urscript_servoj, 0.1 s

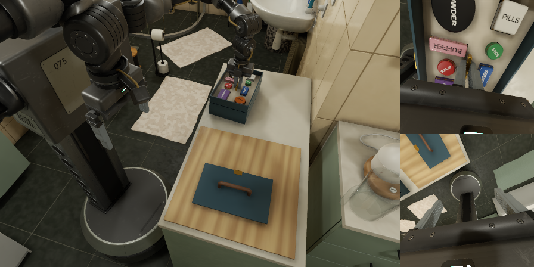R joints 131 19 -85 121 -84 42 -164, 371 -108 460, 0 0 -100, 0 -100 0, 110. L joints 85 80 -105 105 -71 -5 31, 373 551 101, 0 -1 -100, 99 13 0, 8. Torso joints 776. Camera 692 -347 868, -32 56 -77, 86 51 0
servoj([2.2840, 0.3372, -1.4861, 2.1156, -1.4622, 0.7386, -2.8647]) # right
rq_move(0) # right
servoj([1.4851, 1.3959, -1.8299, 1.8299, -1.2345, -0.0932, 0.5465]) # left
rq_move(237) # left
set_torso([0.776])

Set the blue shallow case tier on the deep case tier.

servoj([2.2840, 0.3391, -1.4855, 2.1177, -1.4619, 0.7387, -2.8640]) # right
servoj([1.4804, 1.3980, -1.8312, 1.8353, -1.2298, -0.1042, 0.5500]) # left
rq_move(254) # left
